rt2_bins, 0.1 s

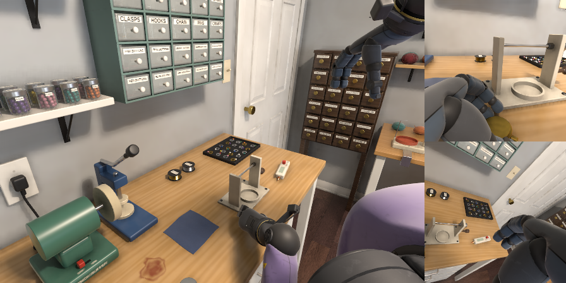R 408 68 1284, 0 0 -100, 100 0 0, 83, tips 17 -11 104, 26 92 107, 7 92 107. L 510 204 877, 58 -40 -71, -66 -74 -13, 36, tips 18 -13 106, 26 -65 107, 7 -65 107. Camera -20 408 1377, 90 -12 -41, -14 -99 0

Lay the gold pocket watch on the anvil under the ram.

0 128 128 128 128 128 128 0 128 128 128 128 128 128 128 128 128 128 128 128 128 128 128 196 128 124 127 128 130 128 128 129 128
